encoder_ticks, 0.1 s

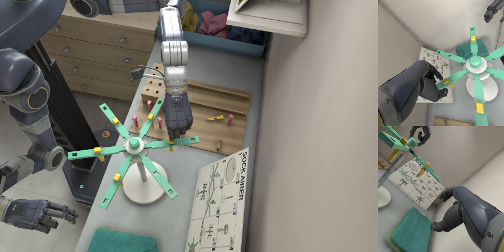R joints 105 18 -10 109 85 -108 -65, 255 -476 1050, 59 -2 -81, 80 21 57, 70, tips 15 4 125, 24 89 126, 6 89 125, -10 40 66, -21 39 60. L joints 1 97 -80 69 95 -64 4, 484 -166 1138, -7 -3 -100, -41 91 0, 14, tips 15 -26 124, 15 -67 126, 7 -43 74, -10 -40 66, -21 -39 59. Torso joints 633. Base. Camera 623 -575 1893, -10 50 -86, 97 25 3
3248,2249,1931,3285,3013,817,1303,70,15,4,125,24,89,126,6,89,125,-10,40,66,-21,39,60,2057,3146,1134,2833,3125,1320,2096,14,15,-26,124,15,-67,126,7,-43,74,-10,-40,66,-21,-39,59,633,0,0,2048

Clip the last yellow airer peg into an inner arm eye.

3248,2252,1931,3287,3015,817,1309,71,15,4,125,24,89,126,6,89,125,-10,41,66,-21,39,60,2140,3165,1156,2908,3154,1297,2095,14,15,-26,124,15,-68,126,7,-43,75,-10,-40,65,-21,-39,59,632,0,0,2048
